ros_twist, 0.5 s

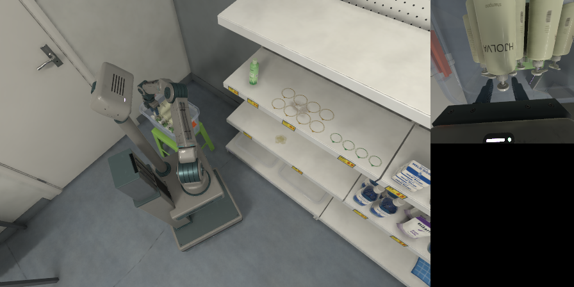R 6 602 670, -8 -3 -100, 41 -91 0, 41. Base. Camera 83 -445 1890, 13 45 -88, 90 -43 -9

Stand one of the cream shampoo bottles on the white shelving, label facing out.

twist: {linear: {x: -0.006, y: -0.001, z: -0.076}, angular: {x: 0.00, y: 0.00, z: 0.00}}
gripper: {position: 0.041}
cmd_vel: {linear: {x: 0.000, y: 0.000}, angular: {z: 0.000}}
